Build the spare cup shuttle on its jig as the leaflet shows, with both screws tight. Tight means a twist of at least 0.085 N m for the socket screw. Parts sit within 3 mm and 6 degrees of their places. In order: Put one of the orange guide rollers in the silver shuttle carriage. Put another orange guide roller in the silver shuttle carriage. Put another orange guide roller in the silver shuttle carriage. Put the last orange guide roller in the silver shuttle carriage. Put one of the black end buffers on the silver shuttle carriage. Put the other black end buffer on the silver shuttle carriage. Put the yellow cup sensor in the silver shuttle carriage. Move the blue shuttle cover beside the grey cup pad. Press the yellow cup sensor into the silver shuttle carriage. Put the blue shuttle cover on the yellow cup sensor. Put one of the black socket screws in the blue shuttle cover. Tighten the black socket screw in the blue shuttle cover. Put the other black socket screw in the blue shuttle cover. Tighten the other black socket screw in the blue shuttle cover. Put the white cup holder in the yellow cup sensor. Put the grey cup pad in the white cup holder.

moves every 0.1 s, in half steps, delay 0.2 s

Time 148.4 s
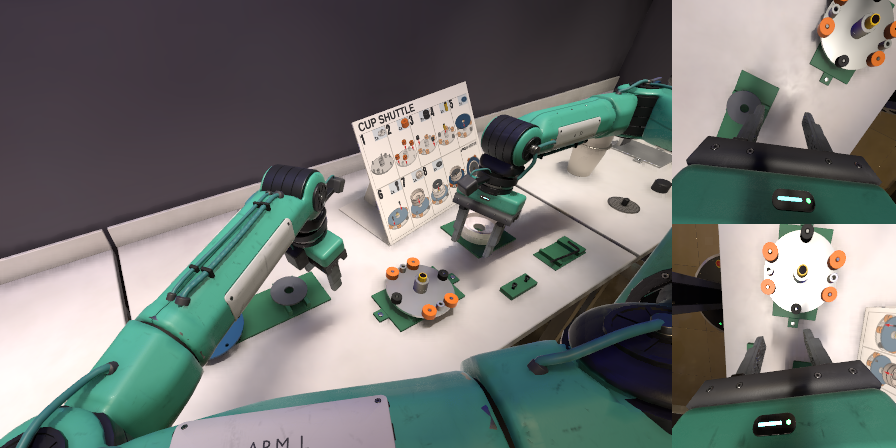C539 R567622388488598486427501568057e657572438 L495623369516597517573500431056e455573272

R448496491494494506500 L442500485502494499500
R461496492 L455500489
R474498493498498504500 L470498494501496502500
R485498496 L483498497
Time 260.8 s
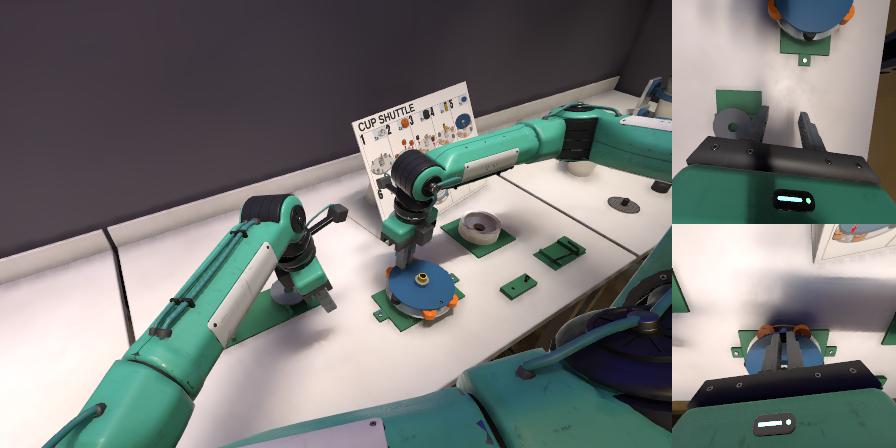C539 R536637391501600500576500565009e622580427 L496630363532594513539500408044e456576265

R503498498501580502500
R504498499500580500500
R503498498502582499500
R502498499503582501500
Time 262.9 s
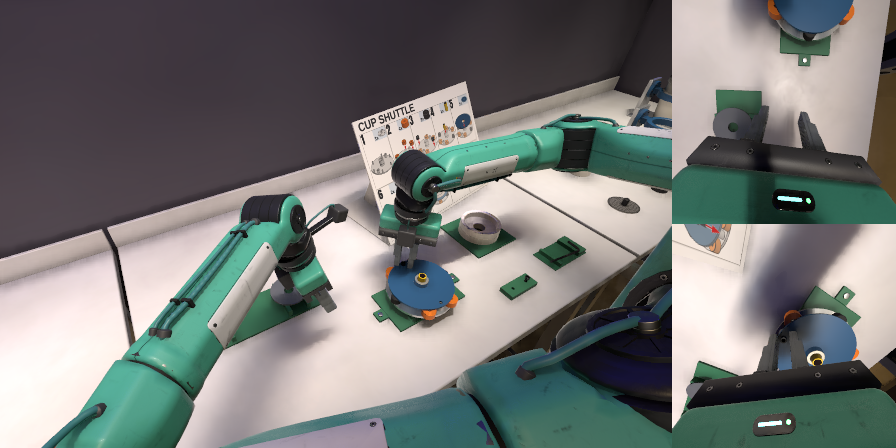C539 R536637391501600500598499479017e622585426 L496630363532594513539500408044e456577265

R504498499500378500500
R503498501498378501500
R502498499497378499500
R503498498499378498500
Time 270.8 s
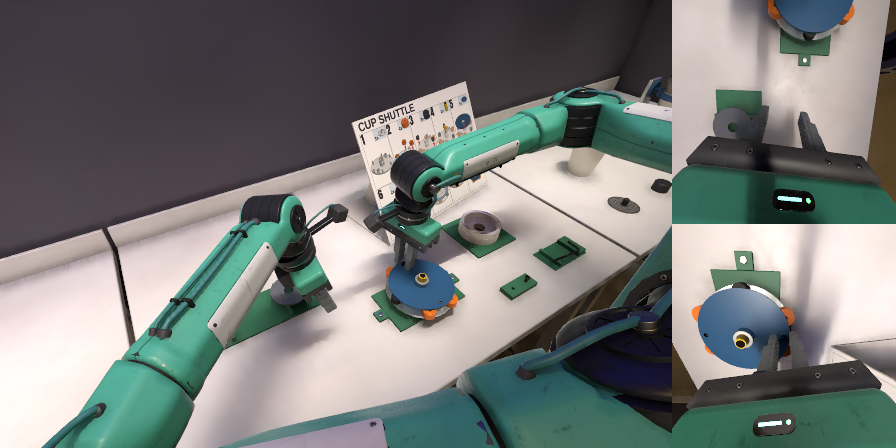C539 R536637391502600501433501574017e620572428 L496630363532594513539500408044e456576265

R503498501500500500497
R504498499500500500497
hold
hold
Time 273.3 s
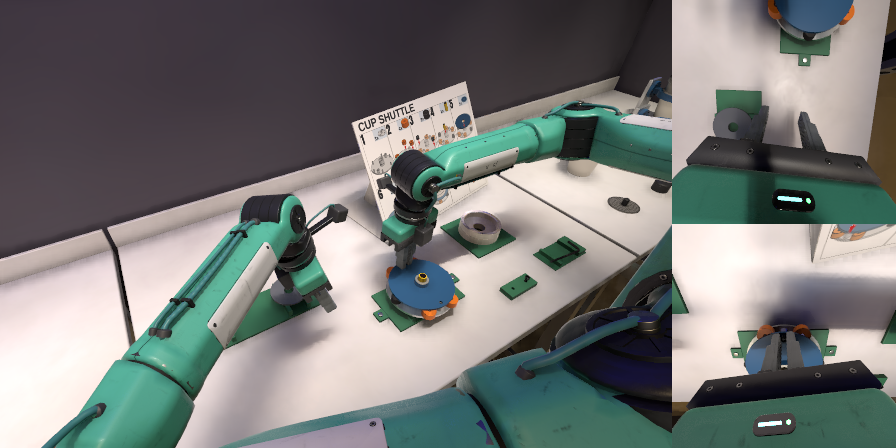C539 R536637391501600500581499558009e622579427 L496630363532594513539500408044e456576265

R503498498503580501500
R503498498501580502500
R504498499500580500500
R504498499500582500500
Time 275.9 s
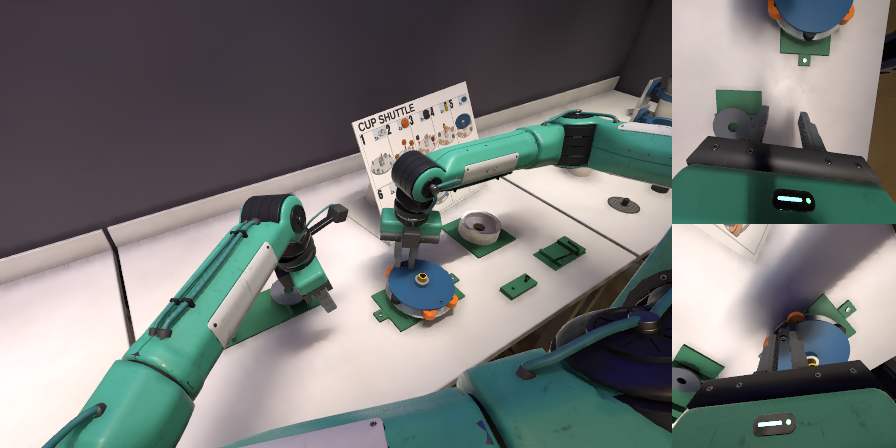C539 R536637391501600500600499501017e622583427 L496630363532594513539500408044e456577265

R502496499498378501500
R504498499499378498500
R504498499500378500500
R502498499498378501500
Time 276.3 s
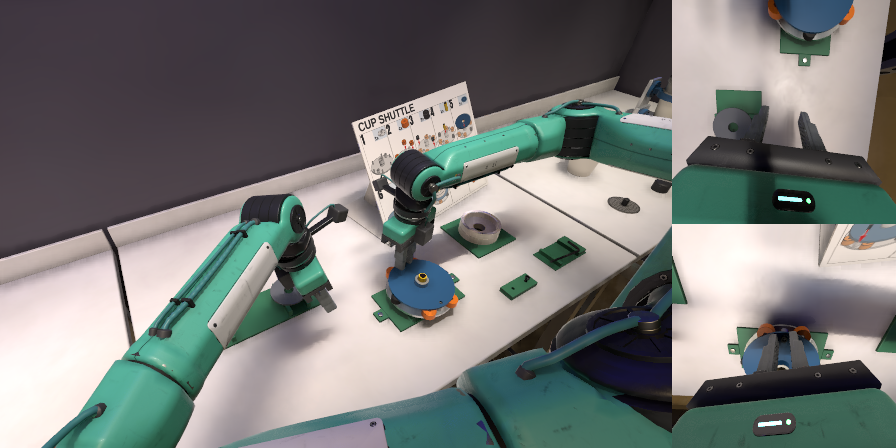C539 R536637391501600500570499571017e621578427 L496630363532594513539500408044e456576265

R502498499497378499500
R503498501497378499500
R504498499497392499500
R504498499500438500500
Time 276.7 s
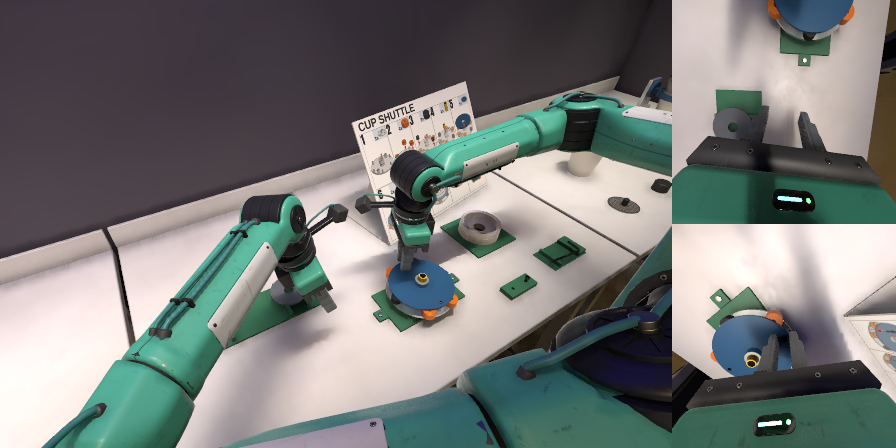C539 R536637391502600500477500597017e620574428 L496630363532594513539500408044e456576265

R502498499
R502498499500498500500
hold
hold
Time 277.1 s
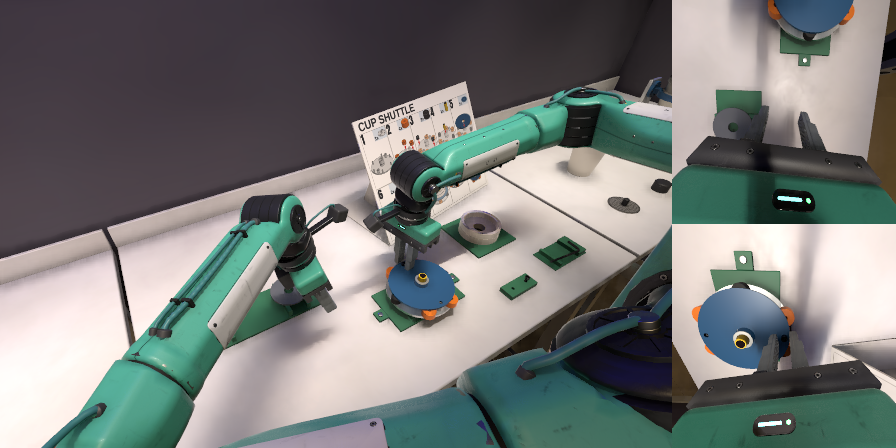C539 R537637391502600501433501574017e620572428 L496630363532594513539500408044e456576265

R502498499500500500496
hold
R502498499500500500497
hold
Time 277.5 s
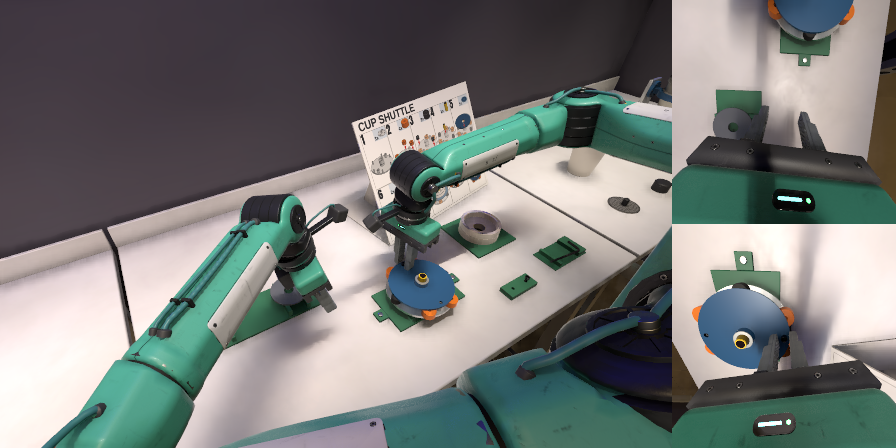C539 R536637391502600500433501574013e620572428 L496630363532594513539500408044e456576265

R504498499501500502497
hold
hold
hold
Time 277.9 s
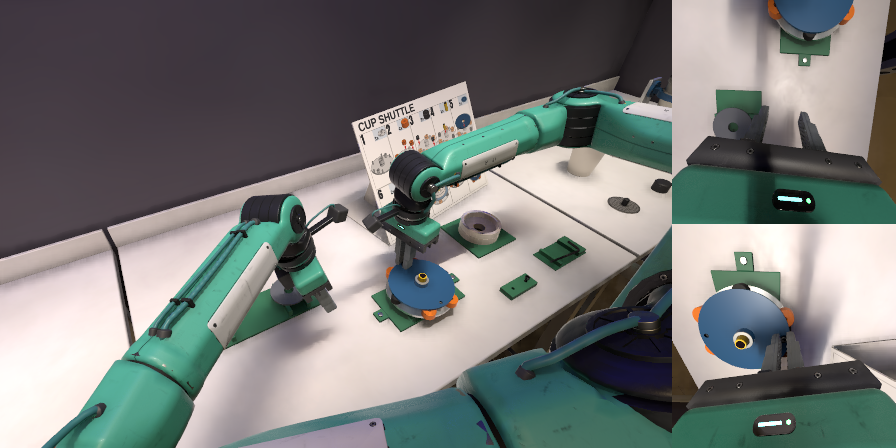C539 R536637391502600501433501574009e620572428 L496630363532594513539500408044e456576265

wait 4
R502498499500510500500
R502498499500540500500
R502498499500568500500
R502498499500580500500
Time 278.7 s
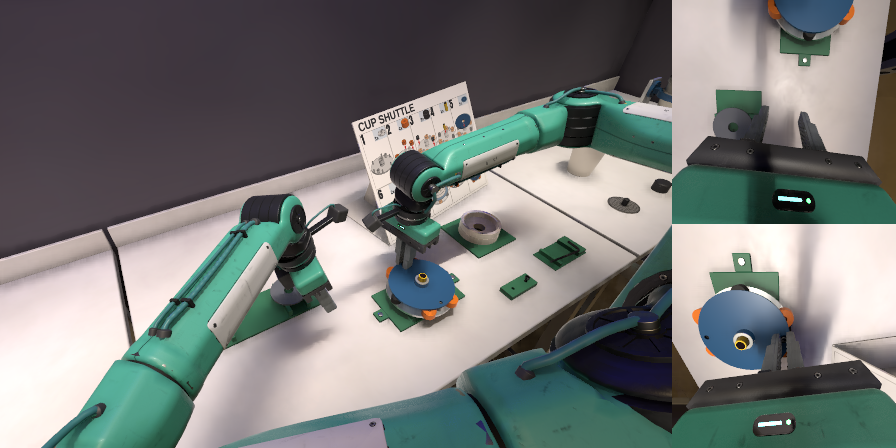C539 R536637391502600501438501578009e620572428 L496630363532594513539500408044e456576265

R502498499501582502500
R502498499501580502500
R504498499503580501500
R504498499502582499500
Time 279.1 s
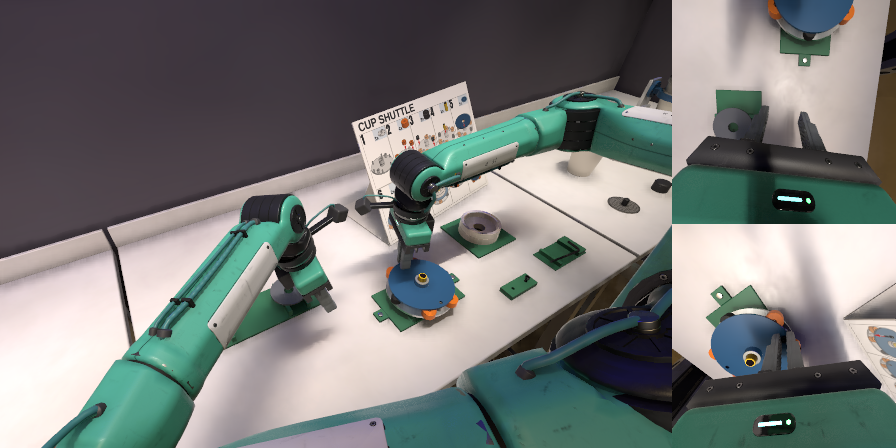C539 R536637391502600500483501599009e621574428 L496630363532594513539500408044e456576265

R503498498500582500500
R502498499501574502500
R502498499501554502500
R502498499500536500500
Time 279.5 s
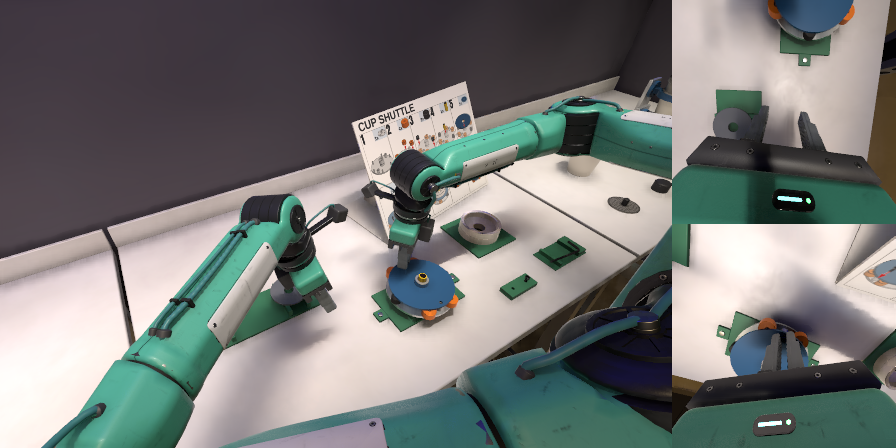C539 R536637391502600499548500588009e621577428 L496630363532594513539500408044e456576265

R503498498500528500500
R502498499500498500500
hold
hold
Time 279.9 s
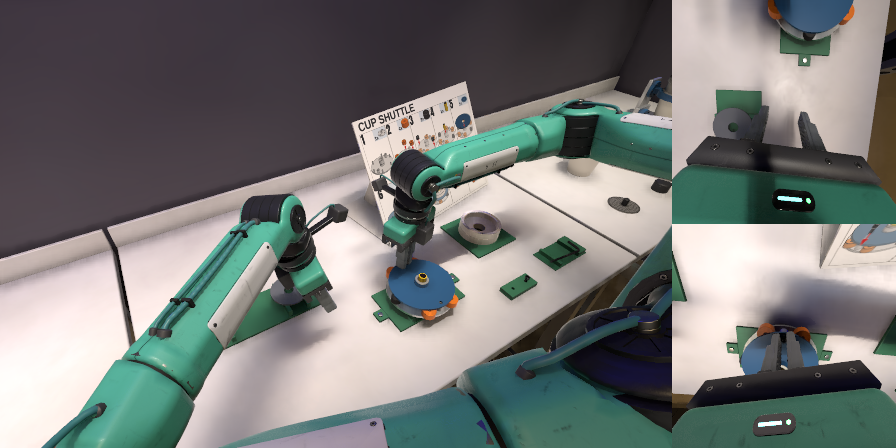C539 R536637391501600500569499573009e621578427 L496630363532594513539500408044e456576265

hold
hold
R502498499500500500507
hold
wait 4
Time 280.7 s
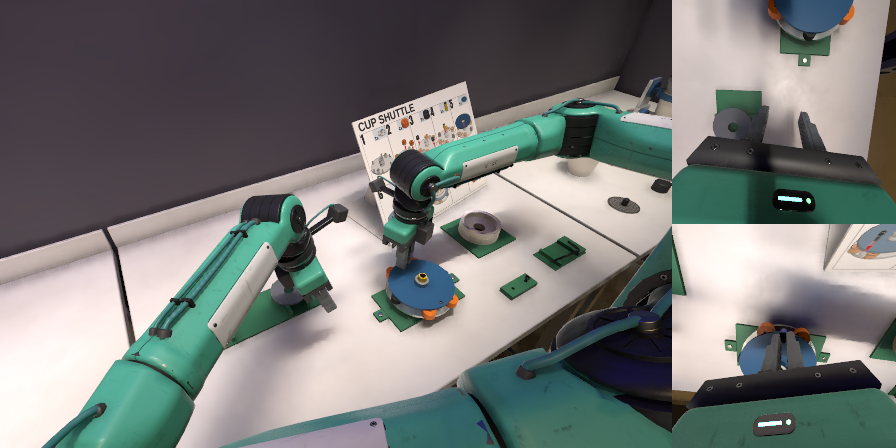C539 R536637391502600500564499577013e621578427 L496630363532594513539500408044e456576265

hold
R504498499500488500500
R504498499500454500500
R504498499498422501500
R504498499498408501500
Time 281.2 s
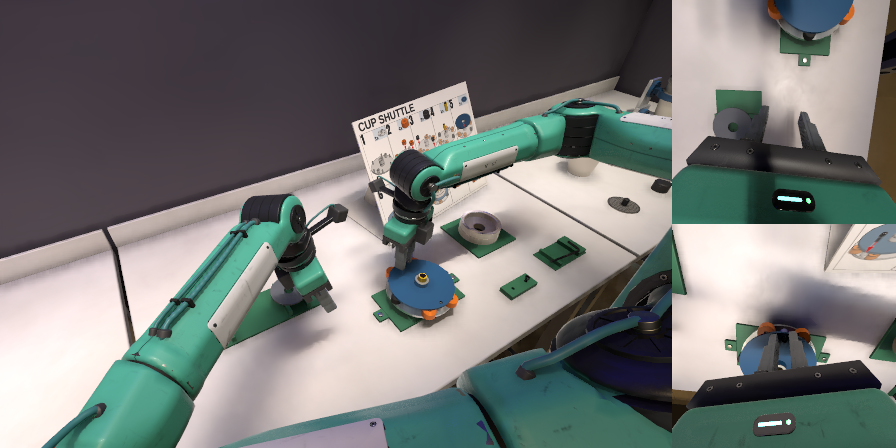C539 R536637391502600500561499579016e621578427 L496630363532594513539500408044e456577265

R504500499500416500500
R503498498500452500500
R502498499500484500500
hold
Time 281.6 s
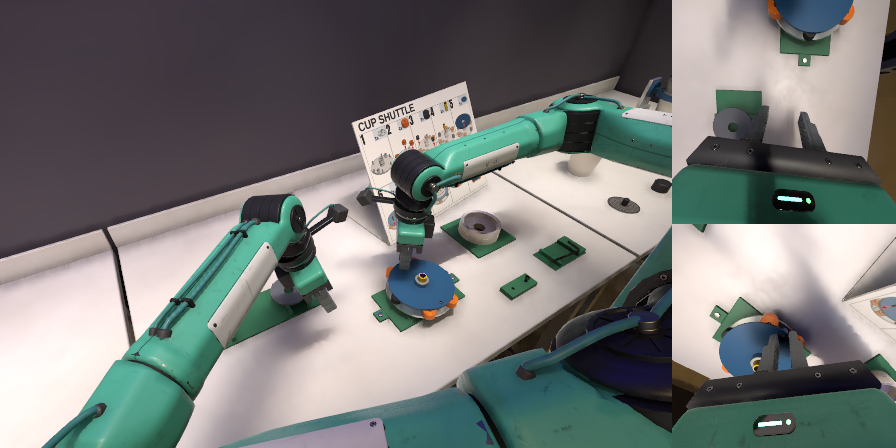C539 R537637391502600500506500600016e621575428 L496630363532594513539500408044e456576265

hold
hold
R503498498500502500493
hold
R503498501500500500496
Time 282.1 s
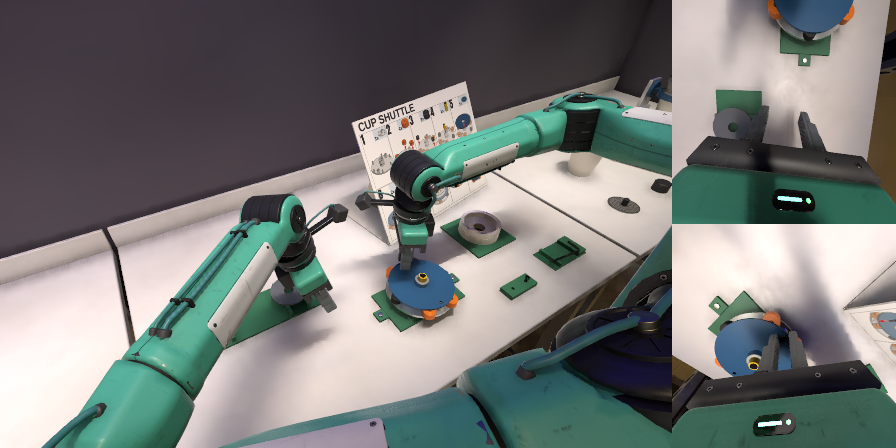C539 R537637391502600500499500600016e621575428 L496630363532594513539500408044e456576265

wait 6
R502498499
hold
hold
hold
hold
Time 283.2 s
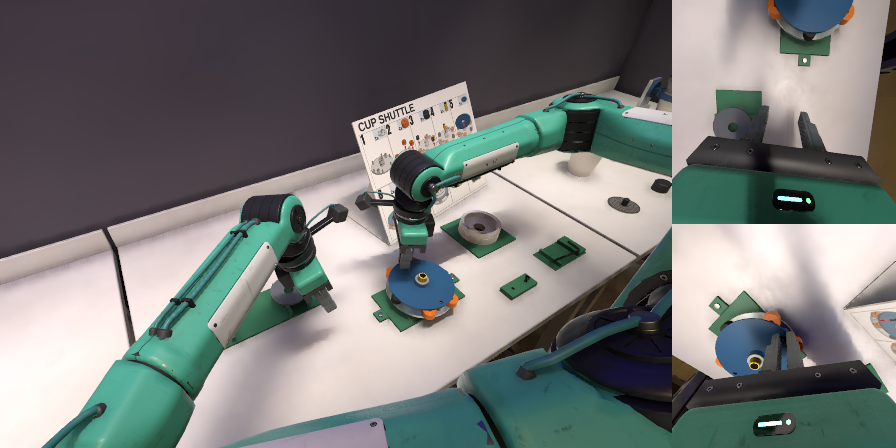C539 R537637391502600500500500600009e621575428 L496630363532594513539500408044e456577265

R502498499500502500500
R502498499500510500500
R502498499500518500500
R503498498501522502500
R504498499501524502500
R504498499500524500500
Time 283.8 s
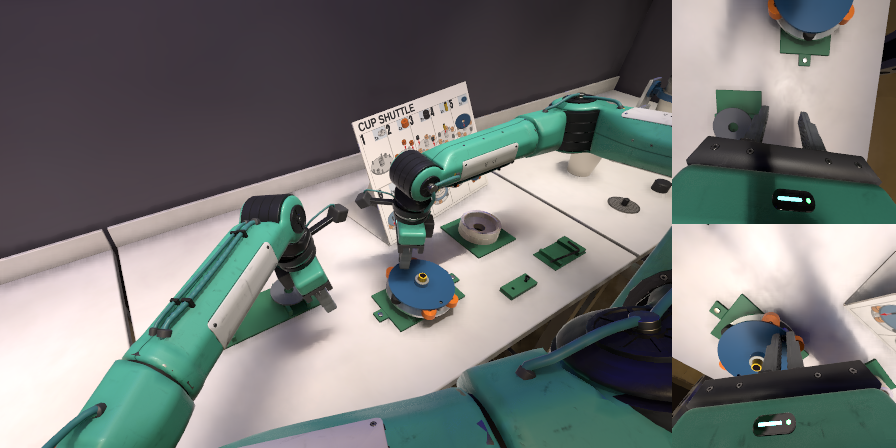C539 R536637391502600500508500600009e621575428 L496630363532594513539500408044e456577265

R502498499500522500500
R502498499500522500500
R502498499500522500500
R502498499500520500500
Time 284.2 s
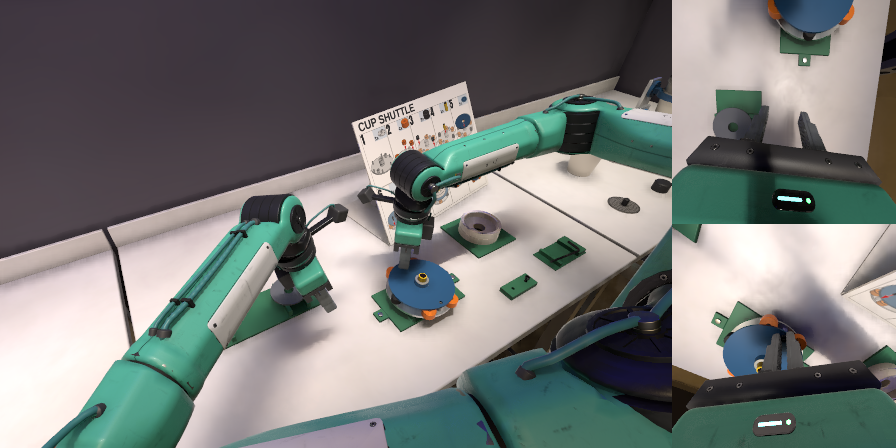C539 R537637391502600500525500597009e621576428 L496630363532594513539500408044e456576265

R502498499501516502500
R502498499501510502500
R504498499500508500500
R502498499500500500500
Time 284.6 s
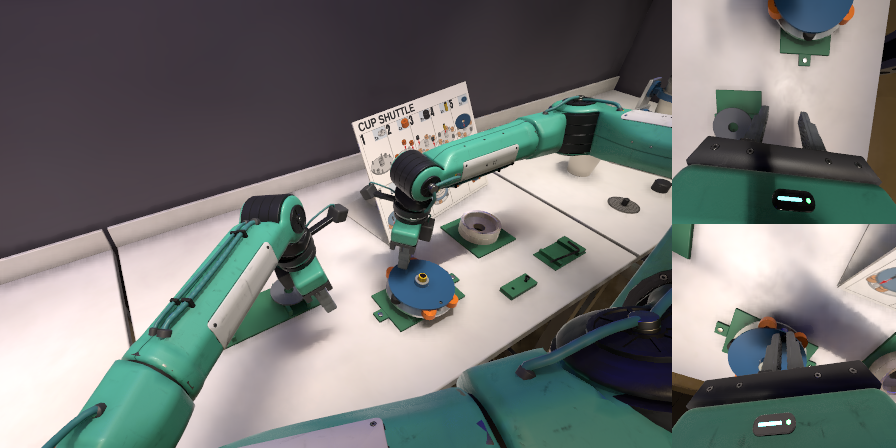C539 R536637391502600500537499593009e621576428 L496630363532594513539500408044e456576265

hold
hold
hold
hold
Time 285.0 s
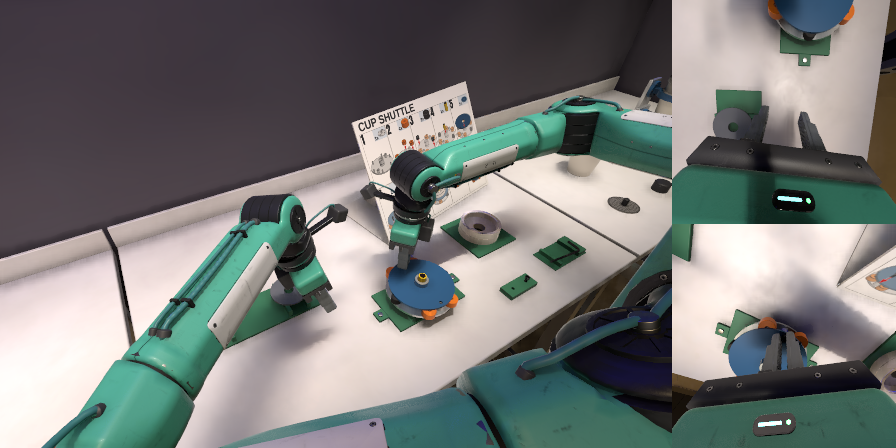C539 R536637391502600500538499593009e621576428 L496630363532594513539500408044e456576265

R502498499500500500515
R502498499500500500508
hold
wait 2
R504498499500488500500
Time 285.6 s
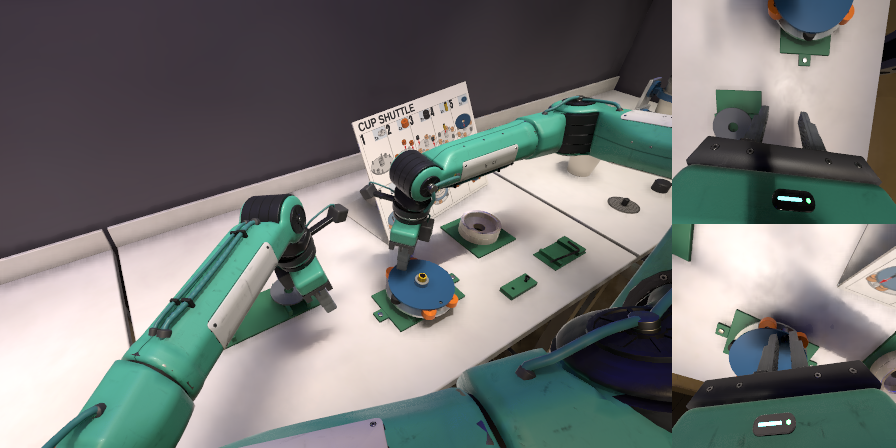C539 R536637391502600500538499593017e621576427 L496630363532594513539500408044e456576265

R504498499500450500500
R504498499498426501500
R503498501498448501500
R503498501500482500500
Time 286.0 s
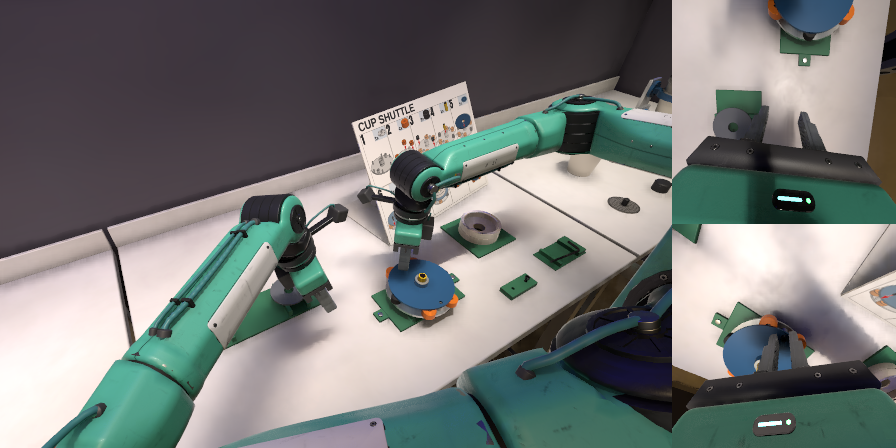C539 R536637391502600500523499597017e621576428 L496630363532594513539500408044e456577265

hold
hold
hold
R502498499500500500484
hold
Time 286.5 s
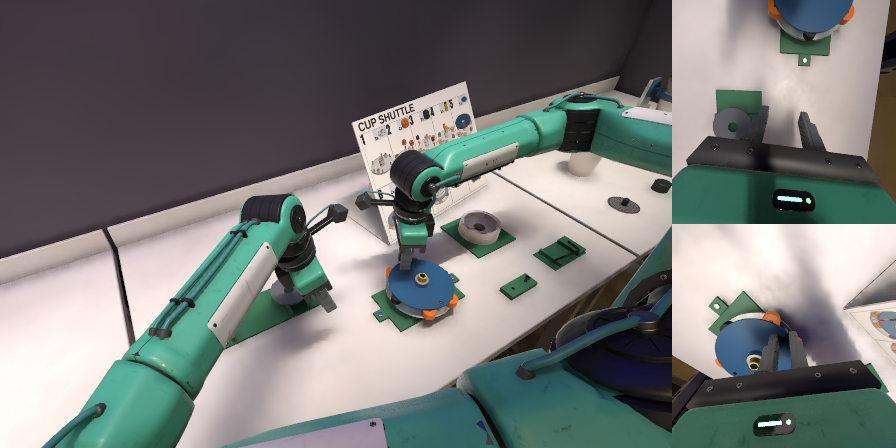C539 R537637391502600500500500600017e621575428 L496630363532594513539500408044e456577265

hold
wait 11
R503498498501504502500
R504498499501512502500
R502498499500518500500
